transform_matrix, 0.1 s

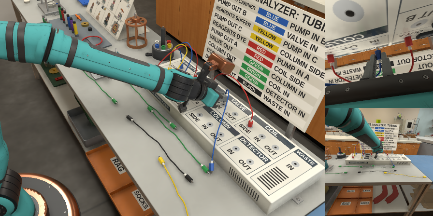R 799 -325 99, 84 -13 -53, 16 99 0, 14. Camera 105 -848 769, 48 59 -65, 78 -63 0
matrix: -0.521 0.156 0.839 0.799 0.082 0.988 -0.132 -0.325 -0.850 0.000 -0.527 0.099; gripper: 0.014

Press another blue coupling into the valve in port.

matrix: -0.521 0.156 0.839 0.799 0.082 0.988 -0.133 -0.327 -0.849 -0.001 -0.528 0.091; gripper: 0.000
